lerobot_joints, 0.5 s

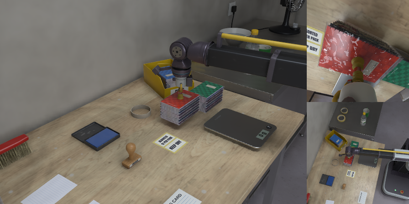R joints 80 91 120 175 0 -91 -28, 188 -762 96, 0 0 -100, -78 -63 0, 0. Torso joints 655. Camera 997 -193 636, -66 -57 -49, -65 76 -2
{"j1.pos": 79.7, "j2.pos": 91.0, "j3.pos": 119.9, "j4.pos": 174.7, "j5.pos": -0.1, "j6.pos": -91.2, "j7.pos": -28.5, "grip.pos": 0, "t1.pos": 654.8}

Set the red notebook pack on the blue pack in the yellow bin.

{"j1.pos": 80.4, "j2.pos": 95.9, "j3.pos": 125.9, "j4.pos": 179.7, "j5.pos": -0.1, "j6.pos": -96.1, "j7.pos": -29.2, "grip.pos": 0, "t1.pos": 655.1}
